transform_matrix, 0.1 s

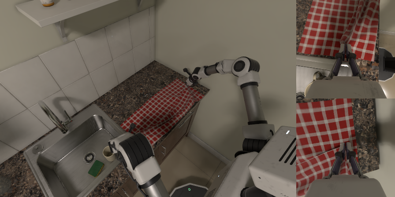R 623 -583 954, 35 -20 -91, -20 -97 14, 3. L 602 -8 953, 9 -72 -69, -99 -12 0, 3. Camera 232 248 1835, 46 -45 -76, -72 -69 -3
right matrix: 0.914 -0.202 0.352 0.623 -0.136 -0.970 -0.203 -0.583 0.382 0.137 -0.914 0.954; gripper: 0.003
left matrix: 0.078 -0.993 0.085 0.602 -0.681 -0.116 -0.723 -0.008 0.728 -0.001 -0.685 0.953; gripper: 0.003

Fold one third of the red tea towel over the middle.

right matrix: 0.914 -0.203 0.352 0.624 -0.137 -0.970 -0.203 -0.588 0.382 0.138 -0.914 0.956; gripper: 0.006
left matrix: 0.079 -0.993 0.085 0.602 -0.681 -0.116 -0.723 -0.007 0.728 -0.001 -0.685 0.956; gripper: 0.000
